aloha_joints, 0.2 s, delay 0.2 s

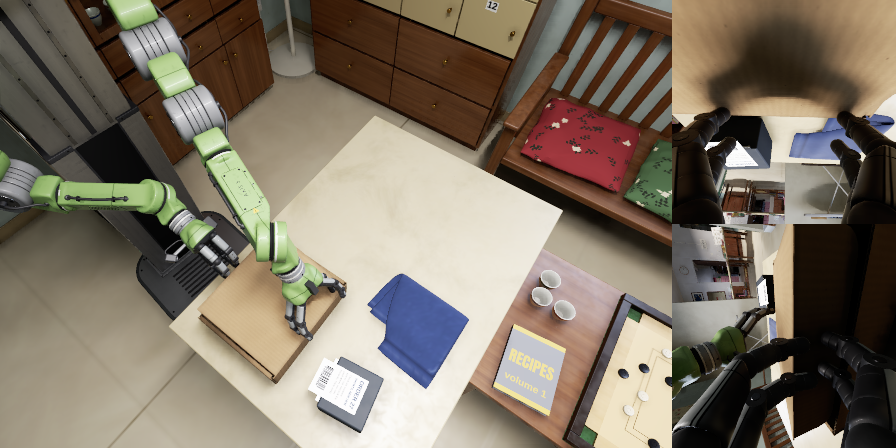R joints -43 -21 18 90 112 48 52, 507 9 150, 91 9 -41, -41 -4 -91, 13, tips 18 17 134, 18 47 147, -18 46 146, -18 25 127. L joints -13 35 23 18 7 -61 -50, 719 83 103, 43 4 -90, -10 99 -1, 112, tips 17 63 147, 18 -64 147, -18 -63 147, -18 63 147. Torso joints 827. Base. Camera 960 -90 995, -36 36 -86, 73 68 -2
[-0.228, 0.605, 0.407, 0.317, 0.117, -1.061, -0.877, 0.89, 0.017, 0.063, 0.147, 0.018, -0.064, 0.147, -0.018, -0.063, 0.147, -0.018, 0.063, 0.147, -0.745, -0.361, 0.312, 1.564, 1.948, 0.840, 0.915, 0.11, 0.018, 0.017, 0.134, 0.018, 0.047, 0.147, -0.018, 0.046, 0.146, -0.018, 0.025, 0.127, 0.827, 0.000, 0.000, 0.000]

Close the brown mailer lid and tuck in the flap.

[-0.230, 0.620, 0.376, 0.307, 0.104, -1.045, -0.880, 0.87, 0.018, 0.062, 0.147, 0.018, -0.062, 0.147, -0.018, -0.062, 0.147, -0.018, 0.062, 0.147, -0.743, -0.349, 0.298, 1.546, 1.930, 0.823, 0.948, 0.11, 0.018, 0.017, 0.134, 0.018, 0.047, 0.147, -0.018, 0.051, 0.146, -0.018, 0.026, 0.127, 0.827, 0.000, 0.000, 0.000]
